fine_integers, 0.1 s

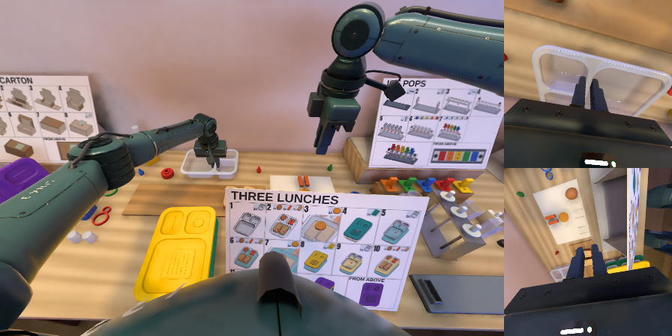R 456 -111 319, 0 0 -100, -100 -4 0, 15. L 646 210 53, 17 1 -98, -8 100 0, 10. Base. Head 6 45. Camera 111 8 578, 71 7 -70, 10 -100 0
45586,-11098,31945,-22588,21798,16,1475,64650,21027,5255,-1182,29649,45,1011,0,0,0,985,7785

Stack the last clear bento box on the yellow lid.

45607,-11081,31955,-22588,21798,16,1475,64659,20926,6755,-1165,29641,71,0,-1,2,-1,982,7785
